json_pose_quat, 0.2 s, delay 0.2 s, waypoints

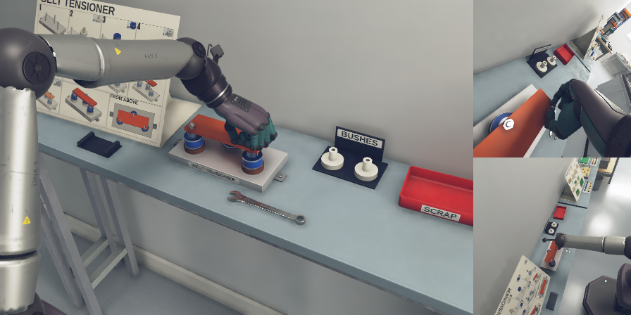R 620 -72 958, 0 0 -100, 30 -95 0, 3, tips 18 34 107, 18 60 108, 7 44 74, -10 41 66, -21 39 60. Base. Camera -100 -523 1641, 64 43 -64, 52 -85 -6
{"arm": {"position": [0.620, -0.072, 0.958], "rotation": [0.001, 0.989, 0.150, -0.002], "gripper": 0.003, "thumb": [0.018, 0.034, 0.107], "index": [0.018, 0.060, 0.108], "middle": [0.007, 0.044, 0.074], "ring": [-0.010, 0.041, 0.066], "little": [-0.021, 0.039, 0.060]}, "base": [0.000, 0.000, 0.000]}

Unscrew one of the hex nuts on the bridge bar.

{"arm": {"position": [0.620, -0.073, 0.957], "rotation": [-0.002, 0.928, 0.373, -0.001], "gripper": 0.000, "thumb": [0.019, 0.040, 0.103], "index": [0.020, 0.051, 0.103], "middle": [0.007, 0.044, 0.071], "ring": [-0.010, 0.041, 0.063], "little": [-0.021, 0.039, 0.057]}}
